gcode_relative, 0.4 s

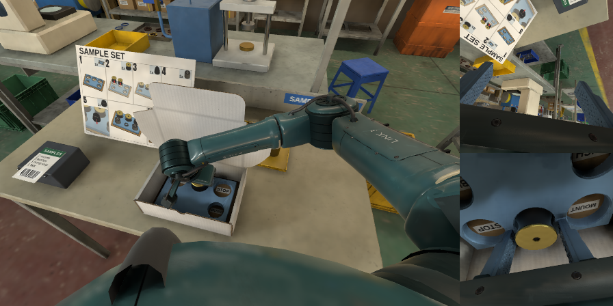R 460 -43 39, 34 -20 -92, 52 85 0, 57. L 562 264 456, 60 18 -78, -27 96 1, 110. Base. Head -17 49. Camera 104 -23 549, 63 -20 -75, -30 -96 0

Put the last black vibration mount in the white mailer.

T1 G91 G1 X-8.9 Y-3.0 Z37.8 A0.0 B0.0 C-0.2 S56.7
